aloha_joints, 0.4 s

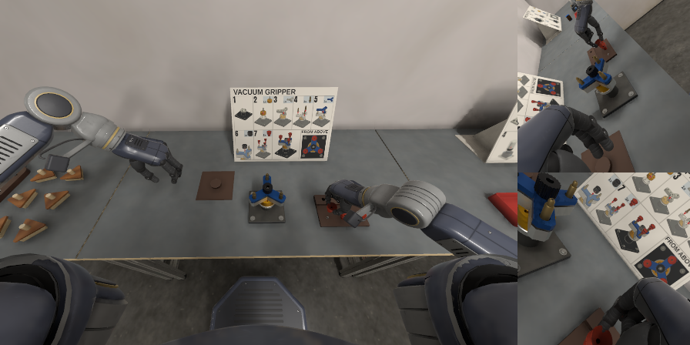R joints 93 77 -102 133 59 -56 22, 358 -233 93, 0 0 -100, 92 39 0, 9, tips 15 30 124, 15 62 125, 6 45 62, -10 42 56, -22 42 51. L joints 77 90 -79 99 124 -83 -61, 390 262 202, 0 0 -100, -9 100 0, 35, tips 16 -22 125, 24 -72 126, 7 -72 125, -10 -40 66, -21 -39 60. Torso joints 556. Base. Head 0 52. Camera 107 0 590, 61 0 -79, 0 -100 0
[1.343, 1.567, -1.370, 1.731, 2.164, -1.456, -1.067, 0.37, 0.016, -0.022, 0.125, 0.024, -0.072, 0.126, 0.007, -0.072, 0.125, -0.010, -0.040, 0.066, -0.021, -0.039, 0.060, 1.630, 1.336, -1.778, 2.319, 1.032, -0.971, 0.379, 0.10, 0.015, 0.030, 0.124, 0.015, 0.062, 0.125, 0.006, 0.045, 0.062, -0.010, 0.042, 0.056, -0.022, 0.042, 0.051, 0.556, 0.000, 0.000, 0.000, 0.000, 0.908]

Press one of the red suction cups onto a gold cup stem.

[1.344, 1.567, -1.369, 1.731, 2.165, -1.457, -1.067, 0.37, 0.015, -0.022, 0.125, 0.024, -0.071, 0.126, 0.006, -0.072, 0.125, -0.010, -0.040, 0.065, -0.021, -0.039, 0.060, 1.260, 1.467, -1.489, 2.349, 1.134, -1.204, 0.733, 0.00, 0.017, 0.048, 0.118, 0.018, 0.044, 0.118, 0.006, 0.045, 0.062, -0.011, 0.042, 0.056, -0.021, 0.041, 0.051, 0.555, 0.000, 0.000, 0.000, 0.000, 0.908]
